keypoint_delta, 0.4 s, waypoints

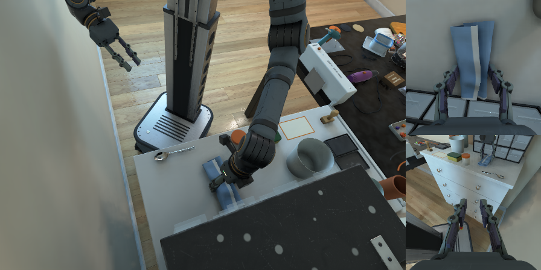R -172 536 550, 71 42 -56, -61 0 -79, 29. L 146 630 180, -10 99 -5, 91 11 41, 63. Camera 1450, 11 87 47, 99 -13 0

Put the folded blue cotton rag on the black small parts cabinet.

R501500500499500500499499500 L509495504480500492500496500
